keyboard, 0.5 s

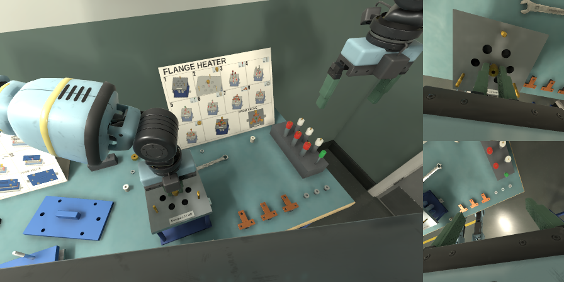R 294 271 341, 1 100 0, 99 -1 13, 110. L -93 463 226, 0 100 1, 94 0 34, 17. Base. Head -7 50. Camera 613, 0 77 64, 100 0 0

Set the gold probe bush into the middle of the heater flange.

L> f1 x17
